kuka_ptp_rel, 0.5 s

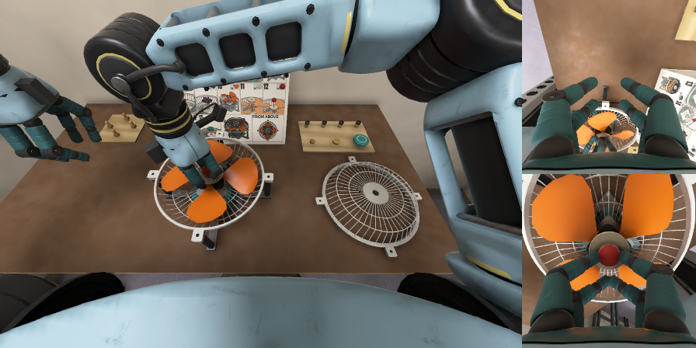R joints 123 -8 -98 88 -56 80 45, 322 132 132, 0 -1 -100, -71 -71 1, 22, tips 18 -19 129, 19 19 130, -19 5 125, -19 -4 125. L joints 137 83 -106 120 -69 114 43, 344 349 195, 0 0 -100, 100 5 0, 30, tips 18 23 131, 19 -23 131, -19 -23 131, -19 23 131. Torso joints 578. Base. Head 0 57. Camera 122 3 444, 54 0 -84, 0 -100 0

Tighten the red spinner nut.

R: PTP_REL {A1 6.61, A2 -2.24, A3 -7.81, A4 -3.44, A5 9.37, A6 -4.79, A7 51.53}
R: GRIP(7.2)
